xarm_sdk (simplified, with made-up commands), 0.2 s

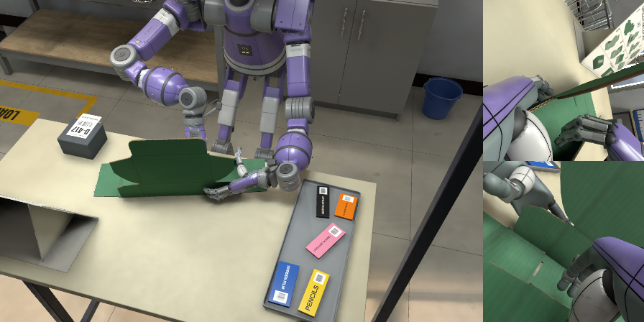R 533 -9 849, -2 -1 -100, 94 33 -2, 40, tips 15 19 124, 21 74 125, 4 74 125, -12 75 121. L 563 62 883, -46 -89 5, -77 43 46, 96, tips 15 36 106, 21 -129 107, 4 -131 108, -12 -131 104. Base. Camera 1414 398 1916, -64 -20 -74, -28 96 -2
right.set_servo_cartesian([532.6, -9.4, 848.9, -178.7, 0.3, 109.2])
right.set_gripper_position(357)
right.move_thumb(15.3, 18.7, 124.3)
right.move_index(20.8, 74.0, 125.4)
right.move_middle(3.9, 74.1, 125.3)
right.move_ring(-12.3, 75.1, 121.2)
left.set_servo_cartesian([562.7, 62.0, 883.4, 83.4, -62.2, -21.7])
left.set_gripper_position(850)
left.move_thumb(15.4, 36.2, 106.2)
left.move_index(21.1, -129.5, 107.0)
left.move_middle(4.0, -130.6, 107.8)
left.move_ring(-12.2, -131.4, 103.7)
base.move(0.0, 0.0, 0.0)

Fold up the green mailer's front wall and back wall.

right.set_servo_cartesian([533.2, -9.3, 848.3, -178.9, 0.3, 109.2])
right.set_gripper_position(226)
right.move_thumb(16.0, 25.2, 123.4)
right.move_index(20.8, 73.7, 125.2)
right.move_middle(3.9, 74.0, 125.2)
right.move_ring(-12.3, 74.9, 121.2)
left.set_servo_cartesian([562.2, 61.6, 883.2, 83.0, -61.9, -21.5])
left.move_thumb(15.4, 36.1, 106.3)
left.move_index(21.1, -129.4, 107.1)
left.move_middle(3.2, -129.4, 108.6)
left.move_ring(-13.2, -129.7, 105.7)
base.move(0.1, 0.0, 0.0)
